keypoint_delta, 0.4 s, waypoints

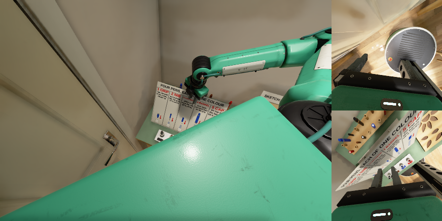R 139 579 399, 1 100 1, 56 0 -83, 26. L -295 973 -122, 0 100 0, 90 0 43, 110. Base. Head -26 60. Camera 1679, 0 87 50, 100 0 0

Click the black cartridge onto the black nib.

R474487632490499495515500519 L500500500500500500500500500 B500500500
